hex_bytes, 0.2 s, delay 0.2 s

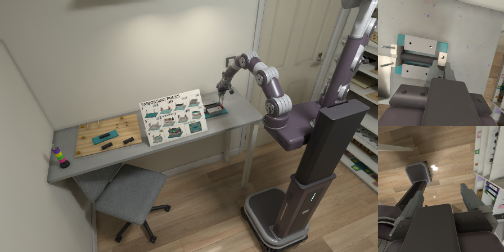R 989 764 1350, 0 100 0, 94 0 33, 94. L 196 957 1487, -13 92 36, 94 0 33, 17. Base. Camera 1094, -3 65 76, 100 5 0

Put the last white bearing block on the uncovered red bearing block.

8008008008008008000007F380C834800800800FF0800800800
